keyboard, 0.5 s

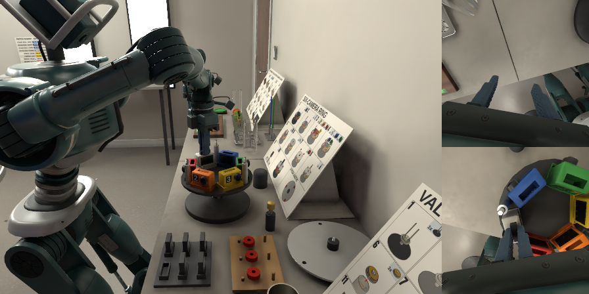R -58 346 841, 0 100 0, 51 0 -86, 10. L -94 307 1102, 0 100 0, -49 0 -87, 62. Base. Camera 505, -1 37 93, 100 2 0

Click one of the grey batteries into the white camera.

R> r6 z14
